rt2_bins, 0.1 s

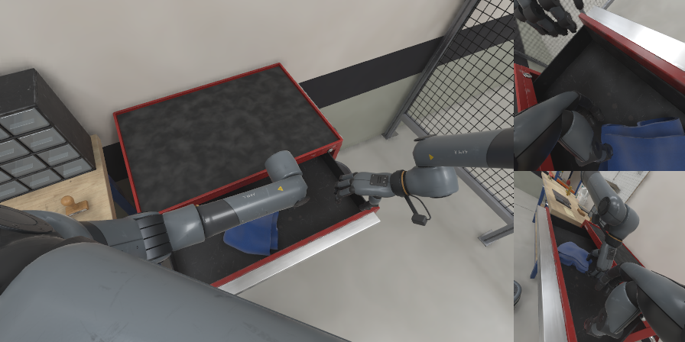R 518 -114 988, 0 14 -99, 3 99 14, 52, tips 17 12 124, 27 80 125, 6 81 124, -16 82 121. L 479 85 902, -24 39 -89, -63 63 45, 43, tips 17 -17 124, 26 -76 125, 6 -76 124, -15 -77 121. Camera 116 23 1673, 50 18 -84, 34 -94 0

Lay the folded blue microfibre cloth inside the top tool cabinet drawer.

0 128 128 128 128 128 128 116 128 128 128 128 128 128 128 128 128 128 128 128 129 127 133 123 124 128 141 128 128 128 128 128 128 128 128 128 128 128 128
